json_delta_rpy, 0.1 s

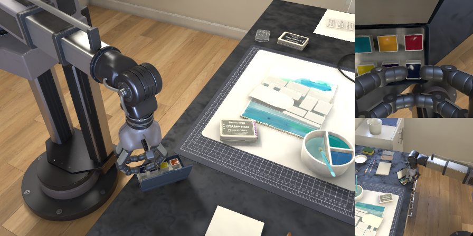R 239 667 12, 6 -5 -100, 76 -65 8, 12, tips 18 -14 131, 18 14 130, -18 6 131, -18 -6 131. Camera 643 1006 650, -64 -36 -68, -48 88 -2

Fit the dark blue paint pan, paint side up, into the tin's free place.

{"arm": {"thumb": {"thumb_x": 0.0, "thumb_y": -1.5, "thumb_z": 0.0}, "index": {"index_x": 0.0, "index_y": 2.0, "index_z": 0.5}, "middle": {"middle_x": 0.0, "middle_y": 2.1, "middle_z": 0.6}, "ring": {"ring_x": 0.0, "ring_y": -2.1, "ring_z": 0.6}}}
